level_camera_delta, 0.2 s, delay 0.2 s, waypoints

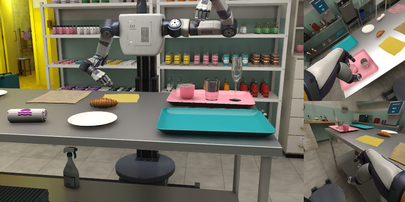R -271 378 1987, 62 78 7, 38 -22 -90, 38, tips 15 10 125, 15 83 126, 6 43 74, -10 40 66, -21 38 60. L 244 -2 1729, -19 98 10, 28 -5 96, 30, tips 15 -15 124, 15 -77 125, 6 -44 73, -10 -40 65, -21 -39 59. Base. Camera 1288, 0 24 97, 100 1 0

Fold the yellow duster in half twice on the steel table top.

R510470470496501496492t500507499i501491499m500500499r500500499l500500500 L430570470505506510505t500504500i500495500m500500502r500500501l501500502 B500499500
